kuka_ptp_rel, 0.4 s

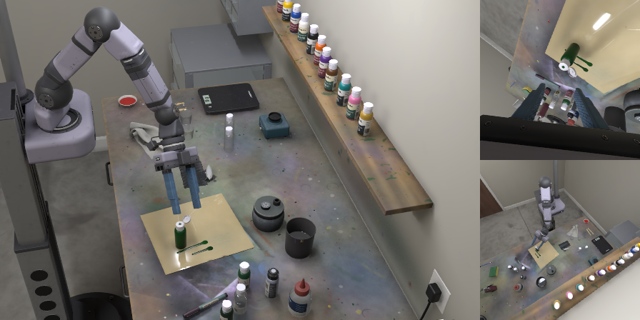R joints 27 30 124 92 -34 -71, 385 -333 160, 7 -65 -76, 84 44 -31, 66. Torso joints 967. Camera 189 -1573 1406, 21 73 -65, 97 -25 3

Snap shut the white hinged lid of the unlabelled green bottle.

PTP_REL {A1 -1.93, A2 4.01, A3 -3.27, A4 2.45, A5 -3.08, A6 0.40}
